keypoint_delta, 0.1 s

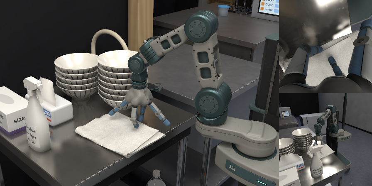R 4 729 1260, 0 100 0, -34 0 -94, 33, tips 0 -26 158, 124 0 139, 0 26 158, -124 0 138. Camera 1583, 0 43 90, 100 -1 0

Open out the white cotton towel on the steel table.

R500507499501500504497500495t500500500i500500500m500500500r500500500
